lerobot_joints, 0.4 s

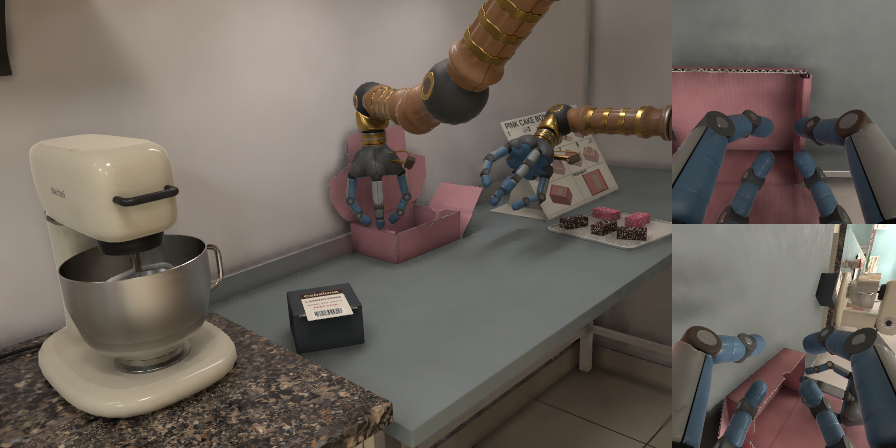R joints -97 -25 99 86 85 -90 -47, 572 -221 997, 5 87 -49, 70 33 64, 64, tips 0 -42 179, 42 0 179, 0 42 179, -42 0 179. L joints -9 42 -24 52 16 -91 -19, 777 -7 958, -1 0 -100, -70 72 0, 40, tips 0 30 179, 30 0 178, 0 -30 179, -30 0 179. Torso joints 605. Base. Camera -216 995 1351, 73 -63 -27, -67 -74 -8
{"right_j1.pos": -96.8, "right_j2.pos": -24.7, "right_j3.pos": 98.6, "right_j4.pos": 85.8, "right_j5.pos": 84.7, "right_j6.pos": -89.6, "right_j7.pos": -47.4, "right_grip.pos": 33, "right_thumb_x.pos": 0.0, "right_thumb_y.pos": -41.9, "right_thumb_z.pos": 178.8, "right_index_x.pos": 42.4, "right_index_y.pos": 0.0, "right_index_z.pos": 178.7, "right_middle_x.pos": 0.4, "right_middle_y.pos": 41.6, "right_middle_z.pos": 178.8, "right_ring_x.pos": -42.3, "right_ring_y.pos": 0.2, "right_ring_z.pos": 178.6, "left_j1.pos": -8.7, "left_j2.pos": 41.9, "left_j3.pos": -23.7, "left_j4.pos": 51.8, "left_j5.pos": 16.0, "left_j6.pos": -91.1, "left_j7.pos": -18.5, "left_grip.pos": 20, "left_thumb_x.pos": 0.0, "left_thumb_y.pos": 30.0, "left_thumb_z.pos": 178.8, "left_index_x.pos": 29.7, "left_index_y.pos": 0.1, "left_index_z.pos": 178.3, "left_middle_x.pos": -0.2, "left_middle_y.pos": -29.5, "left_middle_z.pos": 178.5, "left_ring_x.pos": -29.6, "left_ring_y.pos": 0.4, "left_ring_z.pos": 178.7, "t1.pos": 605.2, "forward.pos": 0.0, "left.pos": 0.0, "turn_left.pos": 0.0}

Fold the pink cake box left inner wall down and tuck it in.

{"right_j1.pos": -97.1, "right_j2.pos": -24.8, "right_j3.pos": 98.8, "right_j4.pos": 85.6, "right_j5.pos": 84.8, "right_j6.pos": -89.5, "right_j7.pos": -47.4, "right_grip.pos": 33, "right_thumb_x.pos": 0.0, "right_thumb_y.pos": -42.0, "right_thumb_z.pos": 178.8, "right_index_x.pos": 42.1, "right_index_y.pos": 0.0, "right_index_z.pos": 178.7, "right_middle_x.pos": 0.4, "right_middle_y.pos": 41.8, "right_middle_z.pos": 178.8, "right_ring_x.pos": -42.2, "right_ring_y.pos": 0.2, "right_ring_z.pos": 178.6, "left_j1.pos": -9.2, "left_j2.pos": 42.3, "left_j3.pos": -23.7, "left_j4.pos": 49.5, "left_j5.pos": 16.0, "left_j6.pos": -89.5, "left_j7.pos": -18.6, "left_grip.pos": 21, "left_thumb_x.pos": 0.0, "left_thumb_y.pos": 29.9, "left_thumb_z.pos": 178.9, "left_index_x.pos": 30.1, "left_index_y.pos": 0.1, "left_index_z.pos": 178.5, "left_middle_x.pos": -0.2, "left_middle_y.pos": -29.9, "left_middle_z.pos": 178.7, "left_ring_x.pos": -30.0, "left_ring_y.pos": 0.4, "left_ring_z.pos": 178.8, "t1.pos": 605.0, "forward.pos": 0.0, "left.pos": -0.1, "turn_left.pos": 0.0}
